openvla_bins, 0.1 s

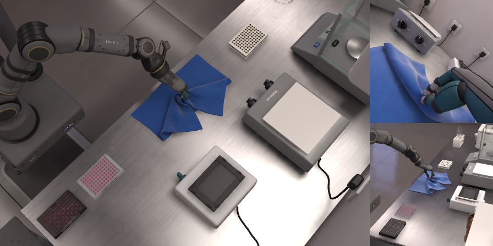R -10 -95 1516, 19 42 89, 71 56 -42, 0, tips 15 33 104, 18 45 105, 7 46 105. Camera 2295, 1 -39 -92

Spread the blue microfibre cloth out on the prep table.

128 128 128 128 128 128 0 128 128 128 128 128 128 128 128 128
